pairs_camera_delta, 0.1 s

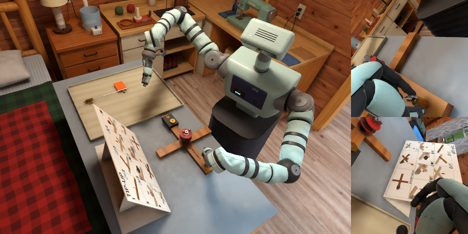R -151 -163 1100, -40 65 65, 11 74 -67, 21, tips 14 16 90, 14 63 91, 5 37 62. L 134 197 1005, -8 67 74, 20 73 -65, 7, tips 13 -25 103, 13 -53 104, 5 -37 62. Base. Camera 913, 7 -67 -74

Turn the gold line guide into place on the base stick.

R: position x=+0 y=+0 z=+0 grip=+1 thumb thumb_x=+1 thumb_y=-1 thumb_z=+0 index index_x=+1 index_y=+0 index_z=+0 middle middle_x=+0 middle_y=+0 middle_z=+0 | L: position x=+0 y=+0 z=+0 rotation rx=-0.6 ry=+5.8 rz=+6.2 grip=+5 thumb thumb_x=+0 thumb_y=+4 thumb_z=+1 index index_x=+0 index_y=-4 index_z=+1 middle middle_x=+0 middle_y=+0 middle_z=+1 | base forward=+0 left=+0 turn_left=+0.0
